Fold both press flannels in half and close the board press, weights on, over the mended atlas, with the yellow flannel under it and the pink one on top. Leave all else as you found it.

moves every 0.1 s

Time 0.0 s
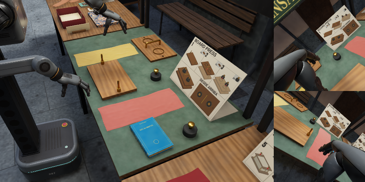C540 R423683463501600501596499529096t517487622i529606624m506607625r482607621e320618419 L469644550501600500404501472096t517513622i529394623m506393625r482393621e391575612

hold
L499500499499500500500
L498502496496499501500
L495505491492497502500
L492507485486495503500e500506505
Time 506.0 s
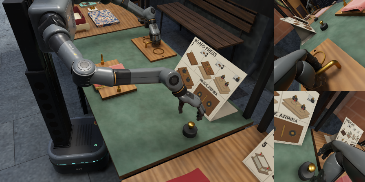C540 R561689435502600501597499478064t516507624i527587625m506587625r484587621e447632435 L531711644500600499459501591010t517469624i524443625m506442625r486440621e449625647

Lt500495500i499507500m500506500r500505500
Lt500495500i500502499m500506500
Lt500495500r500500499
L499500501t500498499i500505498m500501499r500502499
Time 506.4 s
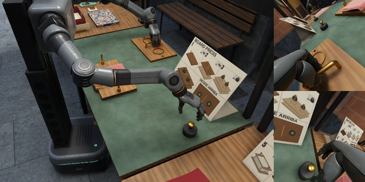C540 R561690435502600501597499478064t516507624i527587625m506587625r484587621e447632435 L531711643500600499459501591002t517465624i524445625m506447626r487443621e449625647

Lt501485494i499513496m500504497r500503499
Lt503474488i498520493m500508495r500504498
Lt505467483i498524489m500510494r500506498
Lt505469484m500509495
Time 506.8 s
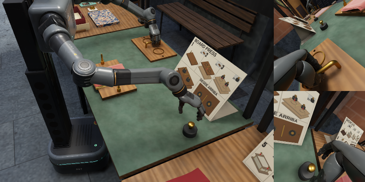C540 R561690435501600501597499478064t516507624i527587625m506587625r484587621e447632435 L531712643500600499459501591000t517461622i524447625m506450623r487445620e449625647

R499497500 L500495501i498523489
R499492500e500493500 L500490501m500507496e500492500
R499485500e500485500 L500482500e500484500
R498479499e500480500 L500474499e500477500
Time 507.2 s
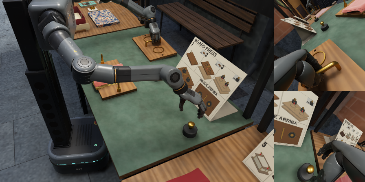C540 R562685436501600501597499478064t516507624i527587625m506587625r484587621e447629435 L531708644500600499459501591000t516461622i524447625m506450623r487446620e449622647

R498475499e499477499 L499467499e499470503
R498473499e500477499 L499466499e499469504
R498475499e500477499 L500470499e499472502
R498477499e500478499 L500473498e500475501
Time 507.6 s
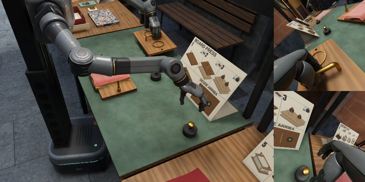C540 R561674435501600501597499478064t516507624i527587625m506587625r484587621e447619434 L531696644500600499459501591000t515461622i524448625m506450623r487445621e448610648

R500478500e500479500 L500475499e500476501
R500480500e501481500 L499477500e500479500
R499480499e500480500 L499477500t508470485i498523489m500506497r500505498e500479501
R498481499e500481500 L499478500e500480500
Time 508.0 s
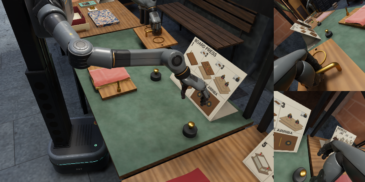C540 R561665435501600501597499478064t516507624i527587625m506587625r484587621e447610434 L531687644500600499459501591000t516461622i524447625m506450623r487446620e448601648

R498480499e500481500 L499476500e500479500
R499478499e500479500 L499475499e500477501
R499480499e500480500 L499476499e500477501
R498485499e500482501 L499481499e501483499
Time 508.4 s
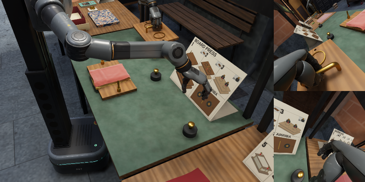C540 R561657435501600501597499478064t516507624i527587625m506587625r484587621e447601434 L531679644500600499459501591000t516461622i524447625m506451623r487447620e448593648

R499492500e500488501 L499488499e501493496
R499497500e500495501 Le501498499
hold
R499499499 L500496500
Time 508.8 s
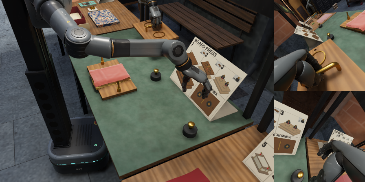C540 R561656436501600501597499478064t516507624i527587625m506587625r484587621e447598435 L531678644500600498459501591000t516461622i524447625m506451623r487447620e448592647

hold
hold
L498495499
L498495497
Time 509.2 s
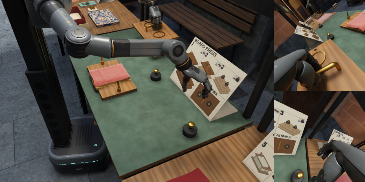C540 R561656435501600501597499478064t516507624i527587625m506587625r484587621e447598435 L531678644500600499459501591000t516461622i524447625m506451623r487447620e448591647

L496495495
L494495493
L492494490500500500500
L490493487t508470485i498524488m500505498
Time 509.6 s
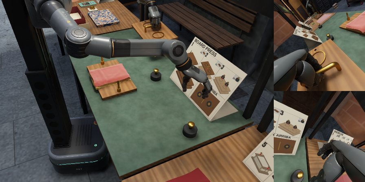C540 R561656436501600501597499478064t516507624i527587625m506587625r484587621e447598435 L529677641500600499459501591000t516461622i524447625m506451623r487447620e447587650

L488493484500500500500
L485494482
L483493479499500501500
L481492476499499501500e492480510
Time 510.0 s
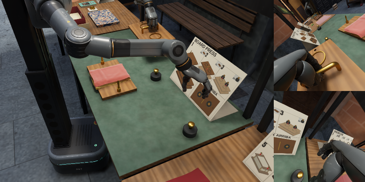C540 R561656435501600501597499478064t516507624i527587625m506587625r484587621e447598435 L522676632499600498459501591000t517461622i524448625m506451624r487447620e443581655

L480493474
L480493473500500501500
L480493474499500501500
L480493475
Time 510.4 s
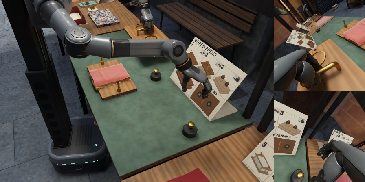C540 R561656435501600501597499478064t516507624i527587625m506587625r484587621e447598435 L515675622498600498458501591000t517461622i524448625m506451624r487447620e439574658

L480493475499499501500
L480494475
L481494475
L481495474500500501500
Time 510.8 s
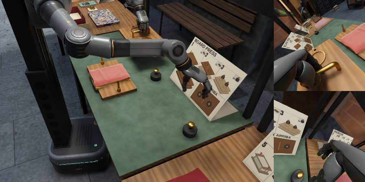C540 R561656435501600501597499478064t516507624i527587625m506587625r484587621e447598435 L506673611497600497457501590000t517461622i524448625m506451624r487447620e436570660

L481495473
L481494474
L481494475499499501500
L480495475
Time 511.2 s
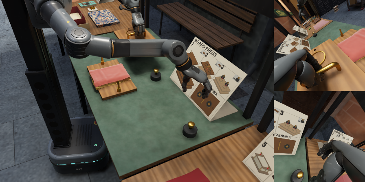C540 R561656435501600501597499478064t516507624i527587625m506587625r484587621e447598435 L498672599495600497456501590000t517461622i524448625m506451624r487447620e436568660

L480497474
L481497474
L481497474500500501500
L480497474
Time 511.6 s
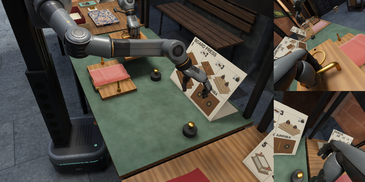C540 R561656435501600501597499478064t516507624i527587625m506587625r484587621e447598435 L490673588494600497456500590000t517461622i524448625m506451624r487447620e437566659

L480497474499499501500
L480497474
L481497475
L481497475
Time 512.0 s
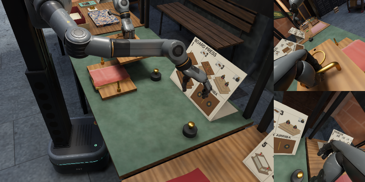C540 R561656435501600501597499478064t516507624i527587625m506587625r484587621e447598435 L482673577493600496455501589000t517461622i524448625m506451623r487447620e440565656

L481498475500500501500
L481497474
L481497475
L480497475499499500500
